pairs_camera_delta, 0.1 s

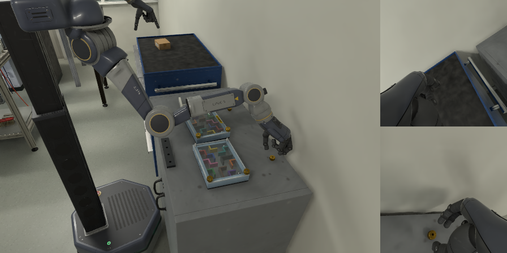R 301 79 875, -1 80 60, 92 24 -31, 33, tips 15 23 125, 24 71 126, 7 71 126, -10 40 66, -22 39 59. L -220 -511 1252, 0 80 60, -94 20 -27, 71, tips 15 12 123, 15 -104 124, 6 -44 74, -10 -41 66, -21 -39 60. Base. Camera 643, 0 -80 -60

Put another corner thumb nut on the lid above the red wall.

R: position x=+1 y=+4 z=+3 rotation rx=+0.0 ry=+0.1 rz=-0.4 thumb thumb_x=+0 thumb_y=+1 thumb_z=+0 index index_x=+0 index_y=+0 index_z=+0 middle middle_x=+0 middle_y=+0 middle_z=+0 ring ring_x=+0 ring_y=+0 ring_z=+0 little little_x=+0 little_y=+0 little_z=+0 | L: position x=+0 y=+0 z=+0 grip=-1 thumb thumb_x=+0 thumb_y=+0 thumb_z=+1 index index_x=+0 index_y=-2 index_z=+0 middle middle_x=+0 middle_y=+0 middle_z=+0 ring ring_x=+0 ring_y=+0 ring_z=+0 little little_x=+0 little_y=+0 little_z=+0 | base forward=+0 left=+0 turn_left=+0.0
